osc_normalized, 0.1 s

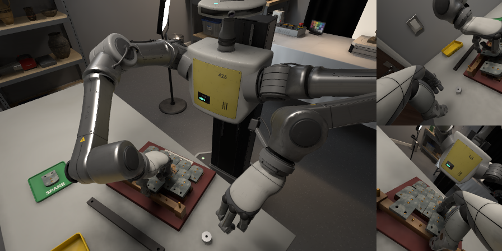R 549 82 63, 2 0 -100, -99 -13 -2, 64, tips 12 11 134, 25 91 136, 7 91 135, -11 43 72. L 527 330 127, 0 0 -100, -97 23 0, 35, tips 14 -25 134, 25 -76 135, 7 -77 135, -11 -43 71. Base. Camera 771 408 589, -58 -50 -64, -63 78 -4

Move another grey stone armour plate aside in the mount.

[0.000, 0.000, 0.000, 0.000, 0.000, 0.000, -0.19, 0.001, 0.012, 0.000, 0.000, 0.000, 0.000, 0.000, -0.015, -0.002, 0.000, 0.000, 0.000, 0.000, 0.000, 0.000, 0.000, 0.000, 0.000, 0.31, 0.000, 0.000, 0.000, 0.000, 0.000, 0.000, 0.000, 0.000, 0.000, 0.000, 0.000, 0.000, 0.000, 0.000, 0.000]
